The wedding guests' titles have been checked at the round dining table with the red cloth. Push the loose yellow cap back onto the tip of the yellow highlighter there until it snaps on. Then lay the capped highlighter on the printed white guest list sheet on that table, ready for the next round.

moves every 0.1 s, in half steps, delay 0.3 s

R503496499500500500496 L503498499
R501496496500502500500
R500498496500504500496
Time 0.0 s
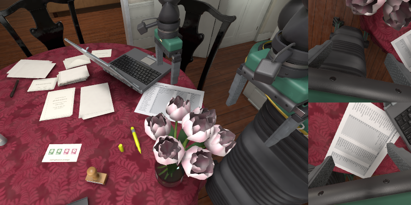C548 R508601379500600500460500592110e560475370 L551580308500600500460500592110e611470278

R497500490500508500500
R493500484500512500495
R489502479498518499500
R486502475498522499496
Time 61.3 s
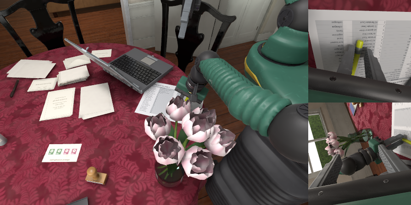C548 R524573408475543413502590544077e580493421 L525642371481597516415475547022e558558286

L507454494
L506454496500500500511e498486493
L508454497
L509454495500500500511
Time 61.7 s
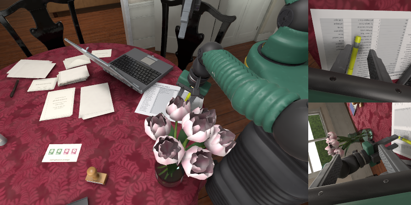C548 R524573408475543413502590544077e580493421 L526634371481597516415475547036e557553285

L511454494
L514456492498500499508
L514456492
L514456492500500500507
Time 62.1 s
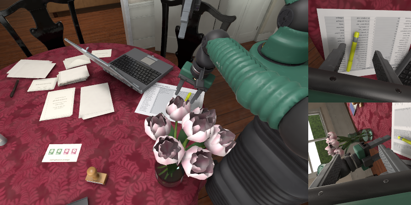C548 R524573408475543413502590544077e580493421 L527624370481597517415475547058e556549282

L513460494e500488496
L512466496500500500504
L508476497
L505482498
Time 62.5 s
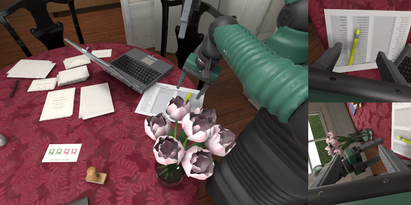C548 R524573408475543413502590544077e580493421 L530615369481597516415475547073e556543280

L505490498
hold
hold
hold
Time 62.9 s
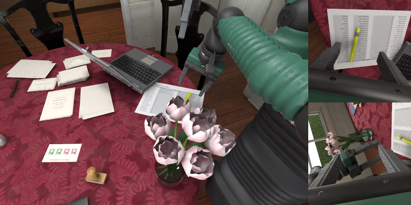C548 R524573408475543413502590544077e580493421 L531611368481597516415475547077e556541279

hold
hold
hold
hold
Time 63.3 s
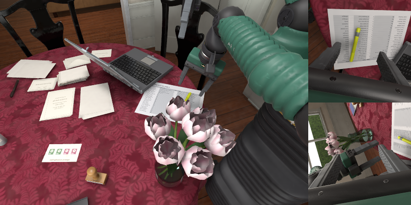C548 R524573408475543413502590544077e580493421 L531611368481597516415475547077e556541279

hold
hold
hold
hold
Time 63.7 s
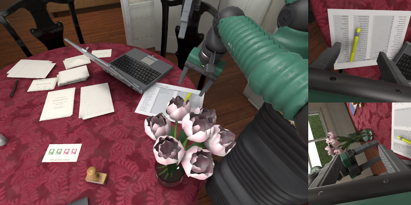C548 R524573408475543413502590544077e580493421 L531611368481597516415475547077e556541279

done
